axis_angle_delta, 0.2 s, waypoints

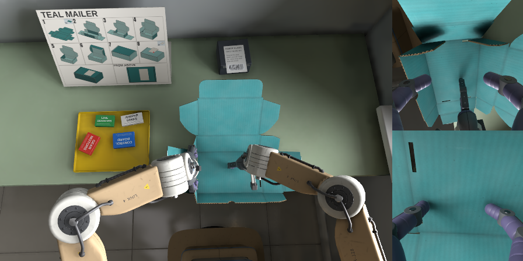R 463 -87 839, 9 1 -100, 0 100 1, 72, tips 0 -45 146, 0 44 147. L 436 90 977, 16 -19 -97, 99 -2 17, 66, tips 0 41 141, 0 -41 142. Base. Camera 264 91 1930, 30 -1 -96, -4 -100 0

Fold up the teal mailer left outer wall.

right position: -0.3 -0.2 -0.9; rotation: -0.95 0.31 0.08 1.1; gripper: 7.7; thumb: 0.0 -0.2 0.1; index: 0.0 0.2 0.1
left position: 0.5 -3.2 -1.5; rotation: -0.10 0.99 0.00 7.1; gripper: 7.0; thumb: 0.0 0.3 0.4; index: 0.0 -0.2 0.4
base: 0.0 0.0 0.0
